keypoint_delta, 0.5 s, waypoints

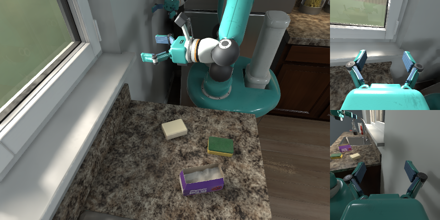R -31 393 1081, -51 7 -86, -86 -11 50, 96. L -54 312 576, -90 14 41, 40 -10 91, 90. Camera 688, -2 72 69, 100 3 0

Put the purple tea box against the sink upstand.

R500500500 L609540385464571432530551414
